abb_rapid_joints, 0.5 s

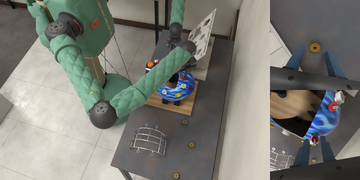R joints 92 39 -93 110 90 -88 115, 719 -92 1004, 0 0 -100, 69 73 0, 25. L joints 89 57 -121 127 -112 65 -45, 549 260 761, 0 0 -100, -87 50 0, 48. Torso joints 676. Base. Camera 881 -822 2044, -30 44 -85, 90 43 -10
T_ROB_R: MoveAbsJ [91.9,38.9,-93.1,110.5,90.2,-87.7,115.0], vmax, fine, tool0;
T_ROB_R: g_MoveTo 24.6;
T_ROB_L: MoveAbsJ [88.6,57.4,-121.3,127.0,-112.2,64.9,-45.2], vmax, fine, tool0;
T_ROB_L: g_MoveTo 48.0;
Set_torso [675.6];
Set_base [0.0,0.0,0.0];

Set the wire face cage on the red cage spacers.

T_ROB_R: MoveAbsJ [93.0,47.3,-92.6,114.7,91.2,-88.8,101.9], vmax, fine, tool0;
T_ROB_R: g_MoveTo 97.8;
T_ROB_L: MoveAbsJ [88.5,57.3,-121.3,126.9,-112.2,64.9,-45.2], vmax, fine, tool0;
Set_torso [676.9];
Set_base [0.0,0.1,0.0];
